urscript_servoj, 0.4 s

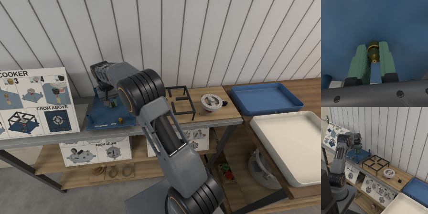R joints -11 41 73 0 66 -165, 602 105 865, 0 -1 -100, 7 100 -1, 17. Torso joints 380. Base. Head -27 47. Camera 11 130 1408, 61 -31 -73, -45 -89 0
servoj([-0.1935, 0.7110, 1.2815, -0.0050, 1.1540, -2.8738])
rq_move(209)
set_torso([0.380])
set_base([0.000, 0.000, 0.0000])
set_head([-0.4708, 0.8190])

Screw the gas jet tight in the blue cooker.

servoj([-0.1928, 0.7121, 1.2799, -0.0024, 1.1559, -2.4656])
rq_move(255)
